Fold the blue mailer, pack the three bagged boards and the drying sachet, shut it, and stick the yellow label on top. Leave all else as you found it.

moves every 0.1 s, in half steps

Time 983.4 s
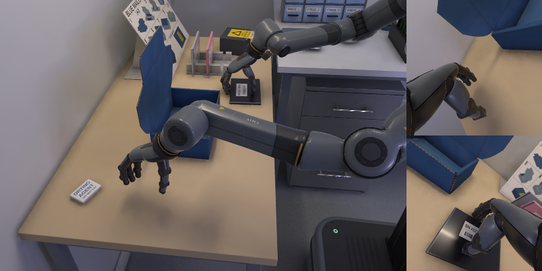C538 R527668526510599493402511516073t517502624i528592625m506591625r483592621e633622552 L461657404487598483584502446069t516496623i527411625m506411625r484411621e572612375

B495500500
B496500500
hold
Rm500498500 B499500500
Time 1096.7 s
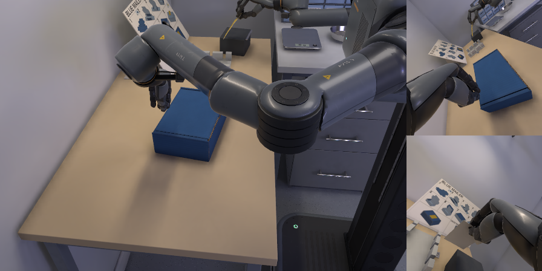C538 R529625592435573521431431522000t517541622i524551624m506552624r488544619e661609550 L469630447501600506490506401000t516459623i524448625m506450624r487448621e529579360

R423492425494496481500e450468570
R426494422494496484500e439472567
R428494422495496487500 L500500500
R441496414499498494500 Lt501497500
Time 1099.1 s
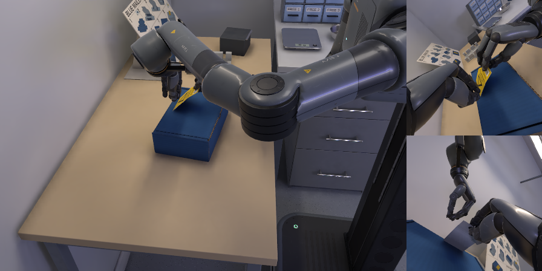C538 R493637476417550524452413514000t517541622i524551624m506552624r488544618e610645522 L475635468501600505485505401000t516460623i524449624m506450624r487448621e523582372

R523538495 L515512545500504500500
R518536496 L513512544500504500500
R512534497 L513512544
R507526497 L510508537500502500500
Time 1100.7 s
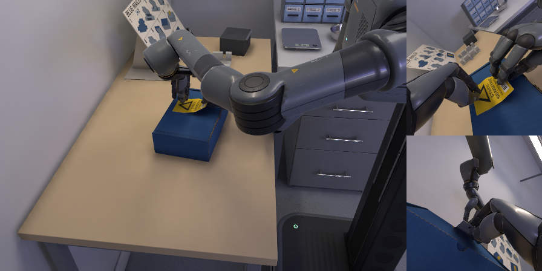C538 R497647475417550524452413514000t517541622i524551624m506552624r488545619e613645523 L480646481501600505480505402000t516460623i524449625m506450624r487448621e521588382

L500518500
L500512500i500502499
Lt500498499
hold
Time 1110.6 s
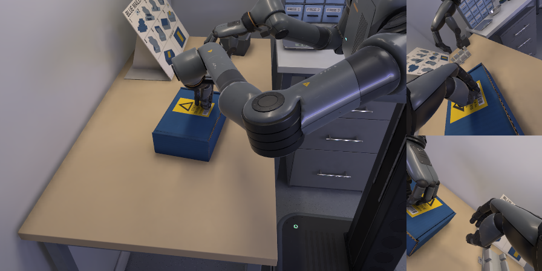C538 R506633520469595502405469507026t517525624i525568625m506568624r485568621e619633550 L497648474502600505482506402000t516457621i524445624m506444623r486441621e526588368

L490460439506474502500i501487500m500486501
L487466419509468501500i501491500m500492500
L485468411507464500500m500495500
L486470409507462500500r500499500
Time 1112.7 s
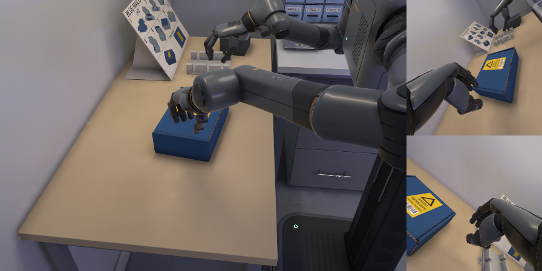C538 R506633519469595502405469507026t517525624i525568625m506568624r485568621e619633549 L489630428490598518547520414031t517477623i526430625m506429624r485429621e561563333

done
